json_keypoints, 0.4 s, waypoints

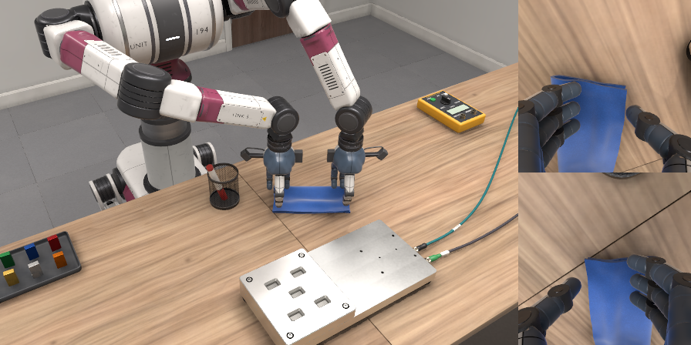R 498 130 53, 2 -1 -100, -86 51 -2, 53, tips 0 -35 145, 23 33 147, 0 36 147, -23 35 147. L 584 279 53, 2 -1 -100, 86 -51 2, 49, tips 0 33 144, 23 -33 146, 0 -34 146, -23 -34 147. Camera 1339 -414 920, -68 39 -62, 51 86 -1
{"right": {"points": [495.5, 131.1, 172.8, 529.2, 111.4, 53.5, 466.3, 148.6, 52.0], "thumb": [0.0, -35.2, 145.1], "index": [23.0, 32.5, 146.8], "middle": [0.0, 35.6, 146.5], "ring": [-23.0, 35.1, 146.7]}, "left": {"points": [581.7, 280.2, 172.9, 613.9, 261.4, 53.7, 554.2, 296.9, 52.2], "thumb": [0.0, 32.7, 144.3], "index": [23.0, -33.3, 146.1], "middle": [0.0, -34.4, 146.4], "ring": [-23.0, -34.4, 146.5]}}

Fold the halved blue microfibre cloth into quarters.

{"right": {"points": [496.9, 131.3, 175.9, 527.3, 113.1, 56.4, 469.6, 147.6, 55.4], "thumb": [0.0, -31.7, 145.1], "index": [23.0, 30.2, 146.9], "middle": [0.0, 30.1, 146.5], "ring": [-23.0, 30.5, 146.7]}, "left": {"points": [582.2, 280.3, 176.1, 613.4, 261.9, 56.8, 555.2, 296.5, 55.4], "thumb": [0.0, 31.9, 145.1], "index": [23.0, -30.4, 146.5], "middle": [0.0, -30.2, 146.3], "ring": [-23.0, -30.2, 146.5]}}
